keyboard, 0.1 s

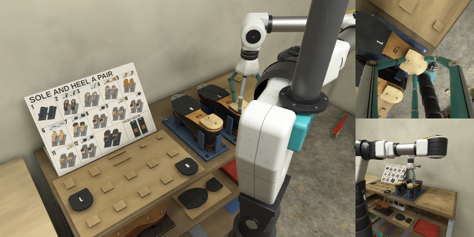R 247 666 925, 2 100 1, 63 0 -77, 60, tips 0 -35 198, 33 19 199, -32 19 199. Base. Camera 823, 0 62 78, 100 0 0

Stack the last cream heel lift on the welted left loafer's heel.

> x15
